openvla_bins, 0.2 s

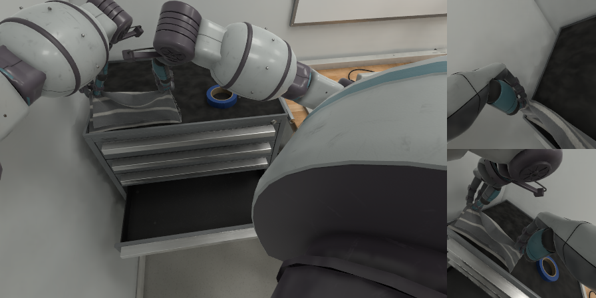R -167 -179 687, -10 58 81, -33 -79 52, 0, tips 21 63 148, 34 65 154, 5 64 152. L -395 -178 727, -15 80 59, 90 36 -26, 0, tips 22 -53 151, 31 -71 155, 6 -67 153. Camera 1518, 0 -64 -77

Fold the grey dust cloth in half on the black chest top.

128 128 128 128 128 128 0 128 128 128 128 128 128 128 128 128 128 130 127 128 127 128 0 128 128 128 128 128 128 128 128 128
